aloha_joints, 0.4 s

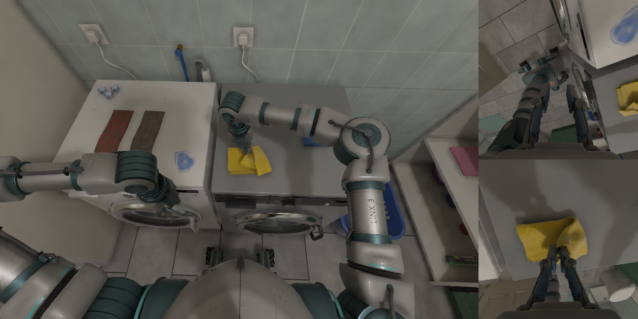R joints 110 9 -103 82 -79 92 -112, 516 -10 924, 1 -19 -98, 5 -98 19, 5. L joints 149 55 -120 144 119 -77 143, 282 200 990, 0 0 -100, 90 -43 0, 30. Torso joints 274. Base. Head 2 61. Camera 119 5 1559, 49 1 -87, 3 -100 0
[2.601, 0.958, -2.098, 2.517, 2.081, -1.350, 2.492, 0.31, 1.925, 0.156, -1.794, 1.433, -1.376, 1.607, -1.958, 0.05, 0.274, 0.000, 0.000, 0.000, 0.030, 1.058]

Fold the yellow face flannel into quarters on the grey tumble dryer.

[2.603, 0.955, -2.095, 2.517, 2.085, -1.350, 2.494, 0.31, 1.885, 0.023, -1.836, 1.325, -1.394, 1.608, -1.935, 0.23, 0.273, 0.000, 0.000, 0.000, 0.030, 1.058]
